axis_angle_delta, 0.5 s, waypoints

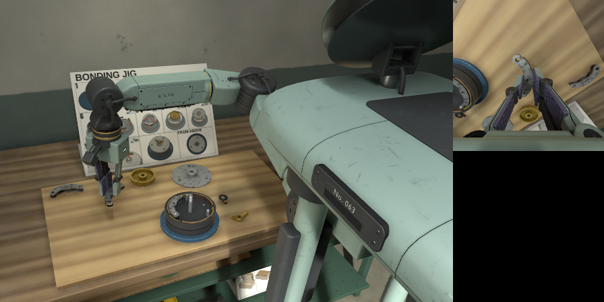R 576 358 97, 1 0 -100, 66 75 1, 16. Base. Camera -271 462 726, 77 -37 -52, -39 -92 8

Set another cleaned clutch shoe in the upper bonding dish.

position: -5.1 -5.9 1.0; rotation: -0.01 0.01 1.00 33.7; gripper: 0.0
base: 0.0 0.0 0.0
